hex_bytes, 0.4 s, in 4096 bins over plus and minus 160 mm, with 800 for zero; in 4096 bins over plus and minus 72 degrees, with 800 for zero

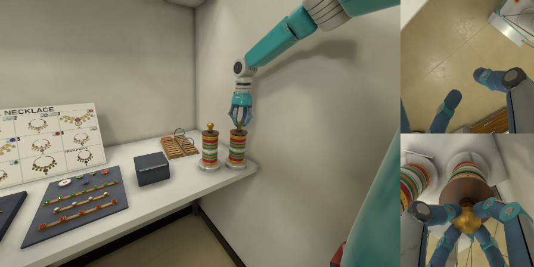R 165 191 628, 0 100 1, 75 1 -66, 21, tips 0 -17 122, 17 0 122, 0 18 122, -18 0 122. L -462 -63 -39, 0 100 0, 81 0 59, 23, tips 0 18 123, 96 0 109, 0 -18 123, -96 0 109. Base. Head -46 21. Camera 1194, 0 35 93, 100 0 0

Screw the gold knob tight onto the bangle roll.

8047FF7C1800800800D1C8006F68969648008D980097C8EC6868008EC800800800800800800D11800800800800800800800800800800800800800800800800800
